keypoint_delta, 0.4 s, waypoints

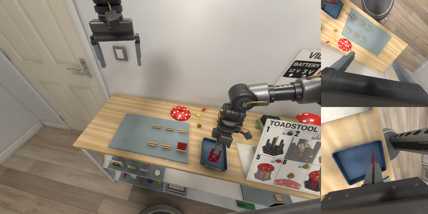R 271 555 268, -11 94 -33, -30 -35 -89, 3. L -135 178 403, 0 100 0, -99 0 -13, 110. Base. Camera 630, 0 70 72, 100 0 0

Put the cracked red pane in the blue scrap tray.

R500500500509510527491490474 L500500500 B500500500
